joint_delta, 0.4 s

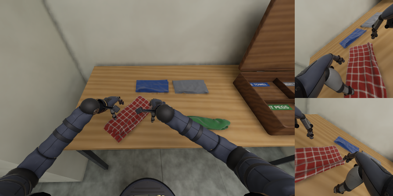R joints 29 22 -56 109 4 -78 63, 510 -27 98, 10 14 -98, 99 0 10, 88, tips 15 -5 124, 24 98 125, 6 98 126, -10 40 66, -21 39 59. L joints 17 35 -30 111 28 -65 28, 523 170 98, 5 -14 -99, -97 21 -8, 88, tips 15 5 124, 23 -99 126, 6 -99 125, -10 -40 66, -21 -39 60. Torso joints 774. Base. Head 0 50. Camera 127 0 681, 64 0 -77, 0 -100 0

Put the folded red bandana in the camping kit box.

R475410502463408420604499t500500500m500500500r500500500l500500500 L597513465353739567266499t500500500m500500500r500500500l500500500 B500500500 E500501
